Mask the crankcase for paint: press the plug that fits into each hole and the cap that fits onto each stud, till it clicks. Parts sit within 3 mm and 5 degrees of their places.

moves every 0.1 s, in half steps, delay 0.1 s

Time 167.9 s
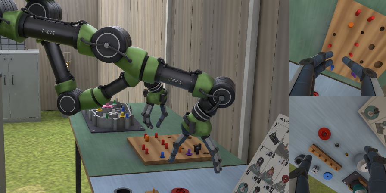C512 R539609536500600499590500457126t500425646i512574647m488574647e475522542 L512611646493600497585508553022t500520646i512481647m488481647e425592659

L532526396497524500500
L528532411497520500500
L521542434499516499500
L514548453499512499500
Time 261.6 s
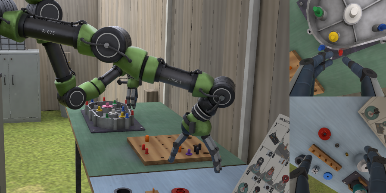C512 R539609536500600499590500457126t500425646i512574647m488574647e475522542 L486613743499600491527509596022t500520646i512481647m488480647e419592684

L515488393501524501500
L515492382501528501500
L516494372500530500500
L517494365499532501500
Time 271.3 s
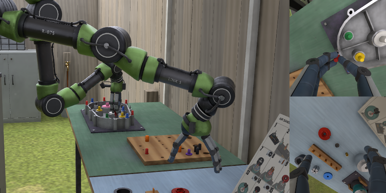C512 R539609536500600499590500457126t500425646i512574647m488574647e475522541 L467616725497600494527507596000t500509646i512492647m488491647e399597669

L497500500
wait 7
L497500497
L497502497
L497504500
L497506500
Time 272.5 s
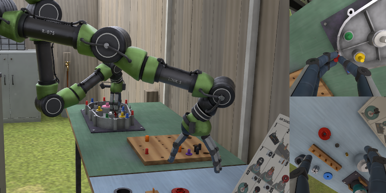C512 R539609536500600499590500457126t500425646i512574647m488574647e475522541 L466616725497600494527507596000t500509646i512492647m488491647e398597668

L499508501
L499510501
L499512501
L497512500
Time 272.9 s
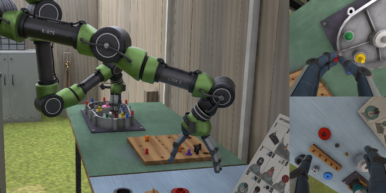C512 R539609536500600499590500457126t500425646i512574647m488574647e475522541 L466617725497600494527507596000t500509646i512492647m488491647e398597668

L496512502
L496512502
hold
L497506500
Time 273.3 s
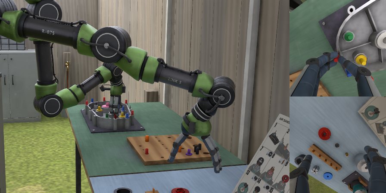C512 R539609536500600499590500457126t500425646i512574647m488574647e475522541 L466619725497600494527507596000t500509645i512492647m488491647e397597667

hold
hold
hold
L500504500
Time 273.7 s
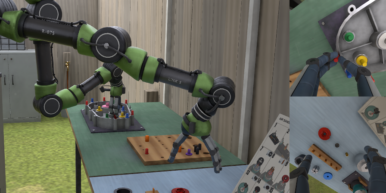C512 R539609536500600499590500457126t500425646i512574647m488574647e475522541 L466620725497600494527507596000t500509645i512492647m488491647e397597667

L499506499t500495498i500503499
L499508499m500504498
L496506499
L497508500i500504499
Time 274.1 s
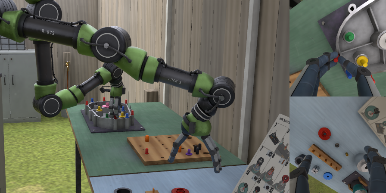C512 R539609536500600499590500457126t500425646i512574647m488574647e475522541 L466621725497600494527506596000t500508645i512492647m488491647e397597667

L499508499t500495498
L499510499t500494498i500504498m500505498
L497512497
L497512497
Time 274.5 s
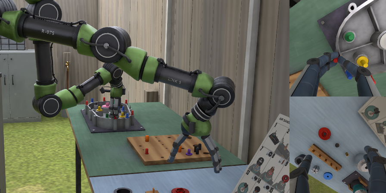C512 R539609536500600500590500457126t500425646i512574647m488574647e475522542 L466622725498600494527506596000t500507645i512494646m488492647e396597667

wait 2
L497506497
L497504497
L497500497
L497496497
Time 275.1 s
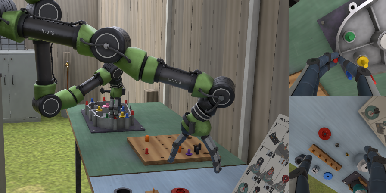C512 R539609536500600499590500457126t500425646i512574647m488574647e474522542 L466622725498600494527506596000t500508645i512494645m488492646e396597667

L499494499
L499492499
hold
hold
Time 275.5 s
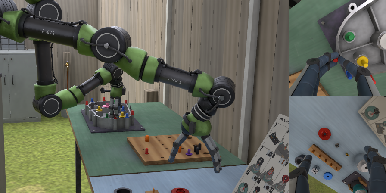C512 R539609536500600499590500457126t500425646i512574647m488574647e475522542 L466622725497600494527507596000t500508645i512494646m488492647e396597667

hold
Lt500496498i500501499m500503498
Lt500502499i500496500m500498499
Lt500510500i500490501m500492500
Lt500512500i500488501m500490500
Li500488501m500490500
Li500493500m500494500
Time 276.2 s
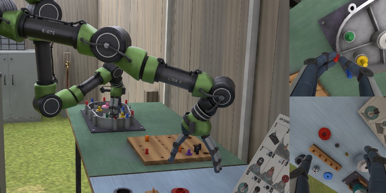C512 R539609536500600499590500457126t500425646i512574647m488574647e475522542 L466621725498600494527506596012t500515645i512487646m488486646e397597667

Li500497500m500498500
Li500499500
Li500501500
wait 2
L499492499
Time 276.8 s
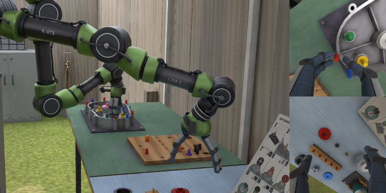C512 R539609536500600499590500457126t500425646i512574647m488574647e475522541 L466621725497600494527506596022t500520645i512481646m488481646e397597667

L499486499
L499476499
L497470497
L500464494500502500500
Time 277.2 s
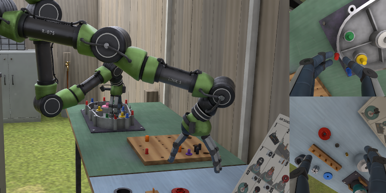C512 R539609536500600499590500457126t500425646i512574647m488574647e475522541 L466619725497600494527506596022t500520645i512481646m488481646e397597667

L504462487500504500500
L509470470500508500500
L517478450500514500500
L523486429499520501500
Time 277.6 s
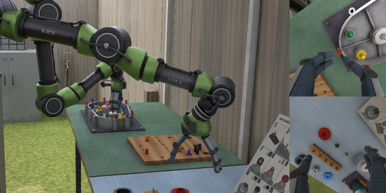C512 R539609536500600499590500457126t500425646i512574647m488574647e475522541 L468613722497600494529506595022t500520645i512481646m488481646e399597669

L530490413499524501500
L538492398497526500500
L545494388499530499500
L550494382499532499500
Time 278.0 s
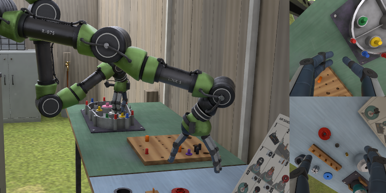C512 R539609536500600499590500457126t500425646i512574647m488574647e475522541 L473612708496600495542507591022t500520645i512481646m488481646e398597667

L551496378499534499500
L553496377497534500500
L553498377497534500500
L551498378497534500500
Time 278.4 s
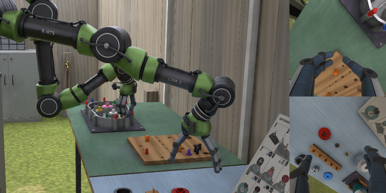C512 R539609536500600499590500457126t500425646i512574647m488574647e475522542 L482611688495600495558507581022t500520645i512481646m488481646e399597667

L550500380497536500500
L549498378497536500500
L550498377497536500500
L551500372497534500500
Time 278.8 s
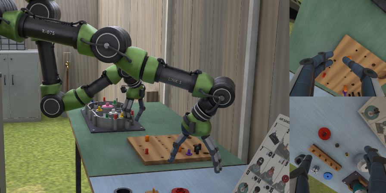C512 R539609536500600499590500457126t500425646i512574647m488574647e475522542 L490611669493600496573508568022t500520645i512481646m488481646e405596665

L550504371499534499500
L547510377499534499500
L543518387499532499500
L538526404497528500500
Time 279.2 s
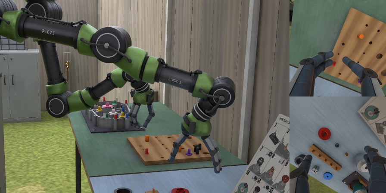C512 R539609536500600499590500457126t500425646i512574647m488574647e475522542 L499612648493600497585508553022t500520645i512481646m488481646e413595661

L531536420497522500500
L524546443497516500500
L517552461499512499500
L509552478
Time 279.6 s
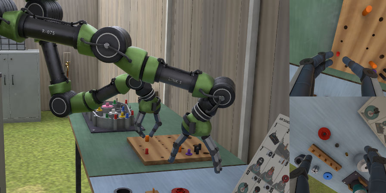C512 R539609536500600500590500457126t500425646i512574647m488574647e475522542 L504619635492600498591509542022t500520645i512481646m488481646e417594658

L505550491
L501544496
L499538499
L496532499
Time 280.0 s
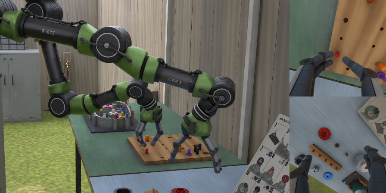C512 R539609536500600500590500457126t500425646i512574647m488574647e475522541 L505627633492600498591508540022t500520645i512481646m488481646e416594658

L496526499
L497520500
L499514501
L499508501
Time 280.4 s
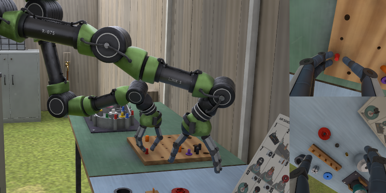C512 R539609536500600500590500457126t500425646i512574647m488574647e475522541 L505631633492600498591508540022t500520645i512481646m488481646e415594658

hold
L497502500
hold
hold
hold
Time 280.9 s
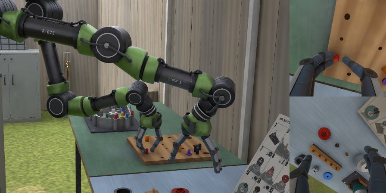C512 R539609536500600500590500457126t500425646i512574647m488574647e475522541 L505632633492600498591508540022t500520645i512481646m488481646e415595658

hold
Lt500495500i500505500m500504500
hold
Lm500504500
Lt500495500i500505500m500504500
Lt500495500i500505500m500504500
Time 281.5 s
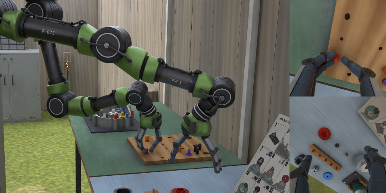C512 R539609536500600500590500457126t500425646i512574647m488574647e475522541 L505632633492600498591508540014t500516645i512485646m488484646e415595658

Li500505500m500504500
Lt500495500i500505500m500505500
Lt500495500i500505500m500505500
Lt500495500i500505500m500505500
